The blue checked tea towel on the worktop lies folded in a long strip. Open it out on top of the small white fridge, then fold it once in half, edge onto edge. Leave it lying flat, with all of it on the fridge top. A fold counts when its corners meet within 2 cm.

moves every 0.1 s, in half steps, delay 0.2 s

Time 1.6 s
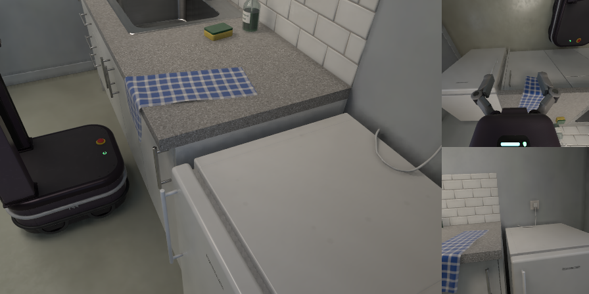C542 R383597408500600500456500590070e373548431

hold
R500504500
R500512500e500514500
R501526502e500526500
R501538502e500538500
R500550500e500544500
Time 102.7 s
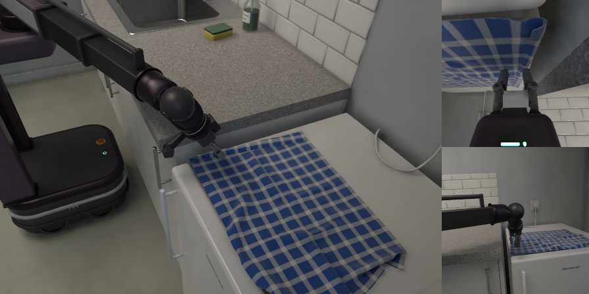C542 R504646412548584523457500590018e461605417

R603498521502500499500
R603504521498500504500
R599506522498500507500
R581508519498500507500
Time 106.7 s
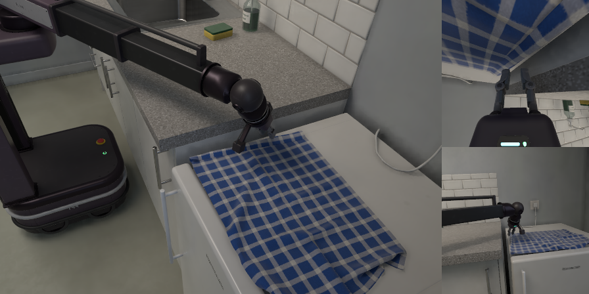C542 R534646429535585540416510553018e496605425

R480510485487434503500
R483512488489438509500
R487508490493442516500
R489504493494448521500
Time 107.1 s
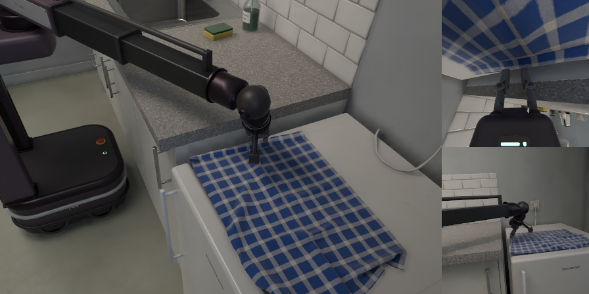C542 R529648425516589544401515505018e500605418

R493500495497458518500
R496498498500470516500
R499498498
R500500500500496503500
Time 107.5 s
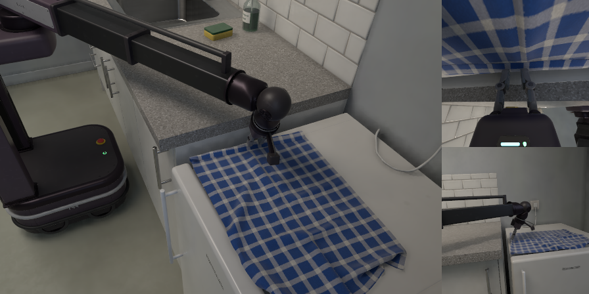C542 R526649423489590542405503470018e510605417

R500500500
hold
hold
hold
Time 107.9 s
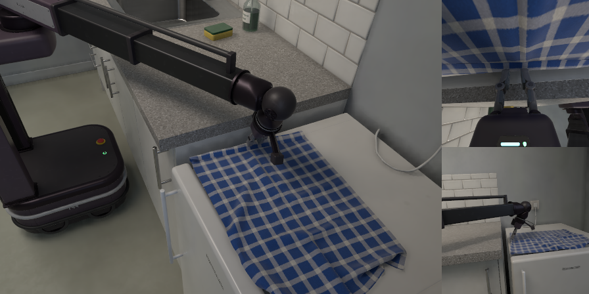C542 R526649423485590541406500466018e513605417

R500504500493500498500
R500510500486500496500
R500514503479500494500
R498514501475500492500
R498512501478500492500
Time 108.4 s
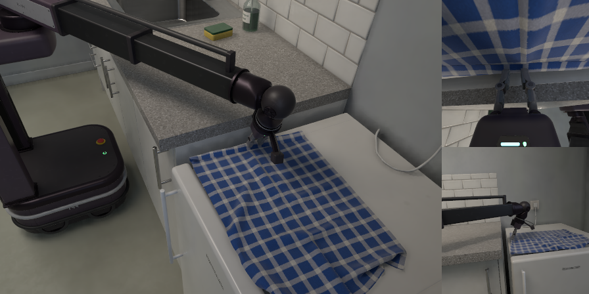C542 R527650423487592537406500466018e512605419

R500508500482500494500
hold
hold
hold
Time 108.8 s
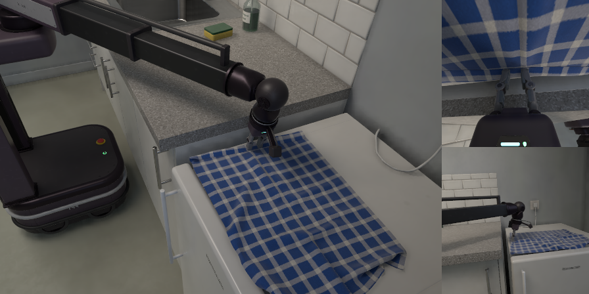C542 R526652424492597522406500467018e510605426

R502502499500500500491
R502502499500500500491
R502502499500500500491
R500502500500500500494
